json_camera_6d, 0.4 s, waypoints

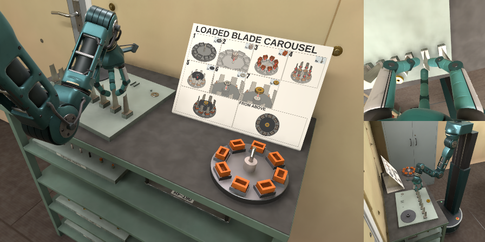R -217 -95 839, -4 80 59, 20 59 -78, 20, tips 0 -20 151, 15 9 150, -15 8 150. Base. Camera 523, 4 -80 -59
{"arm": {"position": [-0.217, -0.095, 0.839], "rotation": [0.979, -0.089, 0.182, 0.200, 0.588, -0.784], "gripper": 0.020, "thumb": [0.000, -0.020, 0.151], "index": [0.015, 0.009, 0.150], "middle": [-0.015, 0.008, 0.150]}, "base": [0.000, 0.000, 0.000]}

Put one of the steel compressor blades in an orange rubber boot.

{"arm": {"position": [-0.217, -0.095, 0.839], "rotation": [0.979, -0.089, 0.182, 0.199, 0.588, -0.784], "gripper": 0.018, "thumb": [0.000, -0.016, 0.153], "index": [0.016, 0.010, 0.153], "middle": [-0.014, 0.008, 0.153]}, "base": [0.000, 0.000, 0.000]}
